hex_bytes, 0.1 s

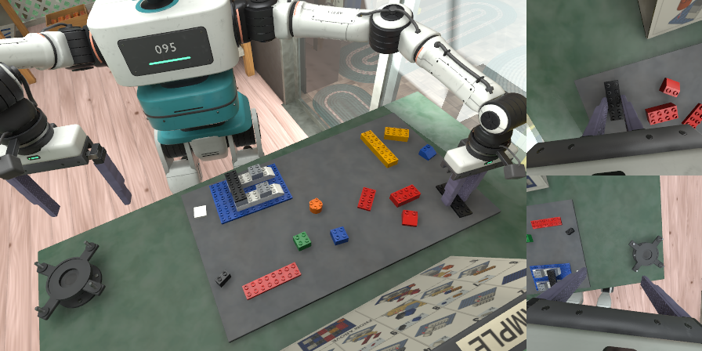R -379 481 356, 0 100 0, -99 0 -13, 128. L 387 696 462, 0 100 0, -96 0 -26, 31. Base. Camera 718, -8 77 63, 99 10 0

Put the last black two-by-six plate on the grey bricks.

8008008008008008000007C48827788018027F5FFF800800800
